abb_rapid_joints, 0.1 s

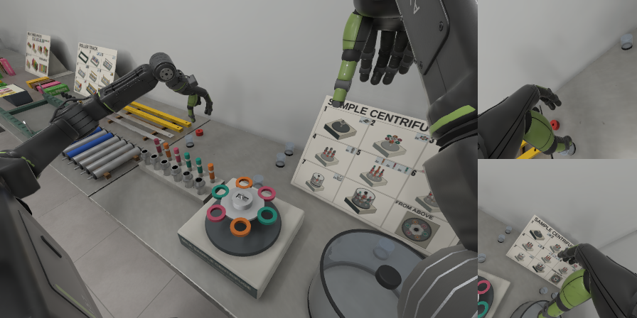R joints 131 35 -85 71 -89 98 -143, 521 -211 421, 0 0 -100, 100 0 0, 96, tips 15 -12 123, 21 106 124, 4 106 125, -13 107 122, -28 104 102. L joints 83 46 -60 78 60 -81 30, 627 319 154, 0 0 -100, -100 -8 0, 58, tips 15 -10 125, 24 -83 125, 7 -84 126, -10 -40 66, -21 -39 60. Torso joints 334. Base. Camera 164 -307 550, 57 54 -62, 67 -74 -3
T_ROB_R: MoveAbsJ [131.0,34.7,-84.7,71.2,-89.3,98.3,-143.3], vmax, fine, tool0;
T_ROB_R: g_MoveTo 96.0;
T_ROB_R: Set_thumb [14.9,-11.9,123.1];
T_ROB_R: Set_index [21.1,105.6,124.2];
T_ROB_R: Set_middle [3.9,106.2,125.3];
T_ROB_R: Set_ring [-12.6,106.7,121.6];
T_ROB_R: Set_little [-28.2,104.4,102.2];
T_ROB_L: MoveAbsJ [83.2,46.1,-60.0,77.6,60.4,-81.4,30.0], vmax, fine, tool0;
T_ROB_L: g_MoveTo 58.0;
T_ROB_L: Set_thumb [15.3,-10.2,124.5];
T_ROB_L: Set_index [24.0,-82.8,125.5];
T_ROB_L: Set_middle [6.6,-83.6,125.6];
T_ROB_L: Set_ring [-10.1,-40.2,65.7];
T_ROB_L: Set_little [-21.2,-39.4,59.6];
Set_torso [333.8];
Set_base [0.0,0.0,0.0];

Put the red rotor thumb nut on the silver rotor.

T_ROB_R: MoveAbsJ [131.1,34.6,-84.6,71.1,-89.3,98.4,-143.4], vmax, fine, tool0;
T_ROB_L: MoveAbsJ [81.9,45.3,-60.4,70.1,56.8,-77.9,30.2], vmax, fine, tool0;
T_ROB_L: g_MoveTo 58.3;
T_ROB_L: Set_thumb [15.1,-9.8,124.5];
T_ROB_L: Set_index [24.0,-83.4,125.5];
T_ROB_L: Set_middle [6.6,-83.5,125.6];
T_ROB_L: Set_ring [-10.1,-40.3,65.9];
T_ROB_L: Set_little [-21.7,-39.3,59.0];
Set_base [0.0,0.1,0.0];
